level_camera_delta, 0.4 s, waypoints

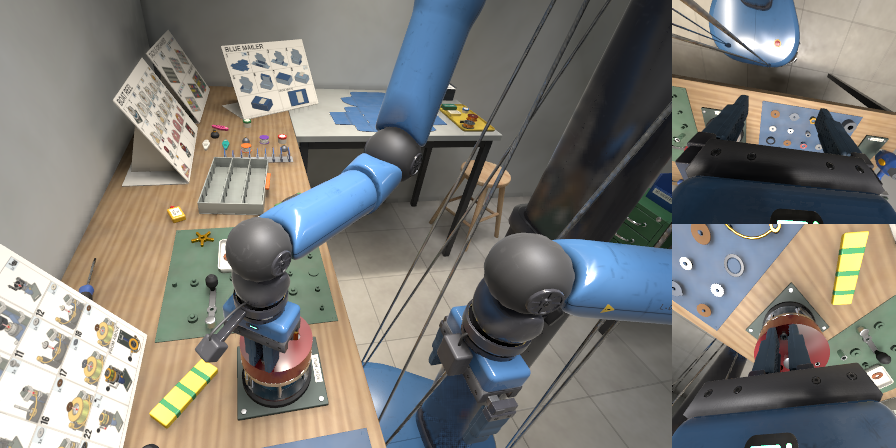R -63 515 319, 0 100 0, -93 0 36, 16. L 202 453 244, 0 100 0, 21 0 -98, 94. Base. Camera 645, 6 61 79, 100 -9 0

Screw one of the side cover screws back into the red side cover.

R500500500500414500500
